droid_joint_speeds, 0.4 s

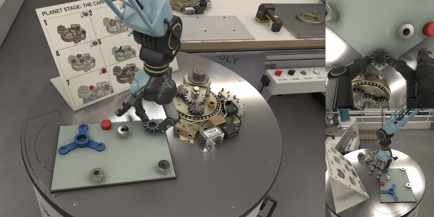R joints -27 38 19 103 -18 41 -84, 562 441 38, 1 1 -100, -77 64 0, 38, tips 0 -33 175, 30 102 174, 0 29 178, -30 115 165. Torso joints 624. Base. Camera 508 -99 584, 10 73 -67, 99 -8 7

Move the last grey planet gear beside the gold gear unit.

[0.00, 0.01, 0.00, 0.00, 0.00, -0.01, 0.00, 0.83, 0.000, -0.033, 0.010, 0.000, -0.014, 0.011, 0.000, 0.046, 0.013, 0.000, 0.002, -0.001, 0.000, 0.000, 0.000, 0.000]
